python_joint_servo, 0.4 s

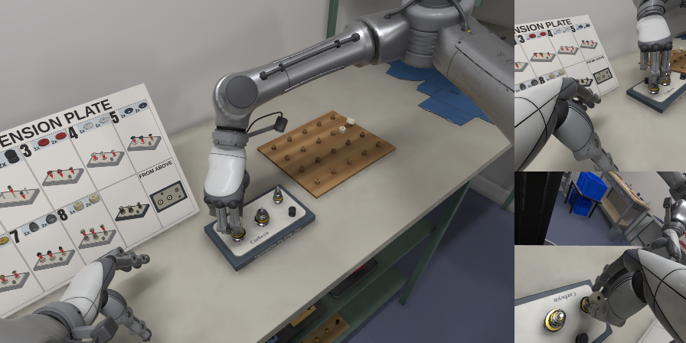R joints 87 53 -84 105 129 -61 -68, 547 -81 80, 0 -1 -100, -56 83 -1, 18, tips 16 32 134, 26 67 135, 7 66 135, -11 47 60. L joints 62 75 -72 117 -106 26 -134, 532 128 78, -6 -46 -89, -91 40 -15, 104, tips 9 10 133, 25 -112 135, 6 -113 135, -11 -113 131. Torso joints 682. Base. Camera 189 160 601, 56 -47 -68, -67 -74 -4
right.servo_j([1.514, 0.920, -1.459, 1.830, 2.247, -1.064, -1.179])
right.gripper.move(0.018)
right.move_thumb(0.016, 0.032, 0.134)
right.move_index(0.026, 0.067, 0.135)
right.move_middle(0.007, 0.066, 0.135)
right.move_ring(-0.011, 0.047, 0.060)
left.servo_j([1.084, 1.305, -1.253, 2.045, -1.857, 0.453, -2.331])
left.gripper.move(0.104)
left.move_thumb(0.009, 0.010, 0.133)
left.move_index(0.025, -0.112, 0.135)
left.move_middle(0.006, -0.113, 0.135)
left.move_ring(-0.011, -0.113, 0.131)
torso.move(0.682)
base.move(0.000, 0.000, 0.000)

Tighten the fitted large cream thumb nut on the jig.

right.servo_j([1.585, 1.025, -1.602, 2.012, 2.078, -0.710, -0.716])
right.gripper.move(0.003)
right.move_thumb(0.016, 0.040, 0.132)
right.move_index(0.025, 0.063, 0.134)
right.move_middle(0.007, 0.062, 0.133)
right.move_ring(-0.011, 0.046, 0.060)
left.servo_j([1.088, 1.307, -1.253, 2.046, -1.853, 0.456, -2.332])
torso.move(0.680)
